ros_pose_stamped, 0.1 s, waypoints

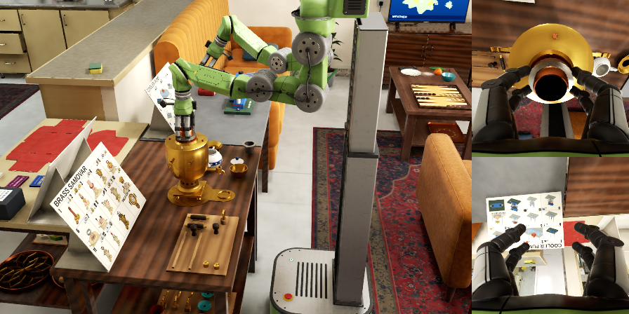R 607 -420 355, 52 -2 -86, 5 100 0, 76, tips 18 -46 147, 18 46 147, -18 46 147, -18 -46 147. L 571 108 282, 0 0 -100, 6 -100 0, 62, tips 18 40 147, 18 -38 146, -18 -39 147, -18 42 146. Base. Camera 106 1730 1111, 14 -86 -49, -99 -15 -2
right_pose: {position: {x: 0.6067, y: -0.4196, z: 0.3554}, orientation: {x: 0.025, y: 0.963, z: -0.004, w: 0.268}}
right_gripper: {position: 0.0760}
right_thumb: {thumb_x: 0.0183, thumb_y: -0.0461, thumb_z: 0.1466}
right_index: {index_x: 0.0184, index_y: 0.0459, index_z: 0.1466}
right_middle: {middle_x: -0.0184, middle_y: 0.0461, middle_z: 0.1468}
right_ring: {ring_x: -0.0184, ring_y: -0.0461, ring_z: 0.1469}
left_pose: {position: {x: 0.5706, y: 0.1085, z: 0.2817}, orientation: {x: -1.000, y: -0.031, z: -0.002, w: 0.000}}
left_gripper: {position: 0.0618}
left_thumb: {thumb_x: 0.0183, thumb_y: 0.0398, thumb_z: 0.1467}
left_index: {index_x: 0.0184, index_y: -0.0380, index_z: 0.1463}
left_middle: {middle_x: -0.0184, middle_y: -0.0387, middle_z: 0.1465}
left_ring: {ring_x: -0.0184, ring_y: 0.0419, ring_z: 0.1464}
base: {forward: 0.0000, left: 0.0000, turn_left: 0.000}

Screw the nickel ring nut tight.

right_pose: {position: {x: 0.6068, y: -0.4189, z: 0.3555}, orientation: {x: 0.026, y: 0.964, z: -0.006, w: 0.266}}
right_gripper: {position: 0.0757}
right_thumb: {thumb_x: 0.0184, thumb_y: -0.0470, thumb_z: 0.1465}
right_index: {index_x: 0.0184, index_y: 0.0471, index_z: 0.1464}
right_middle: {middle_x: -0.0184, middle_y: 0.0469, middle_z: 0.1467}
right_ring: {ring_x: -0.0184, ring_y: -0.0466, ring_z: 0.1468}
left_pose: {position: {x: 0.5704, y: 0.1089, z: 0.2809}, orientation: {x: -0.990, y: -0.140, z: -0.001, w: 0.001}}
left_gripper: {position: 0.0449}
left_thumb: {thumb_x: 0.0183, thumb_y: 0.0278, thumb_z: 0.1448}
left_index: {index_x: 0.0184, index_y: -0.0235, index_z: 0.1444}
left_middle: {middle_x: -0.0184, middle_y: -0.0234, middle_z: 0.1446}
left_ring: {ring_x: -0.0184, ring_y: 0.0222, ring_z: 0.1445}
base: {forward: 0.0000, left: 0.0002, turn_left: 0.000}
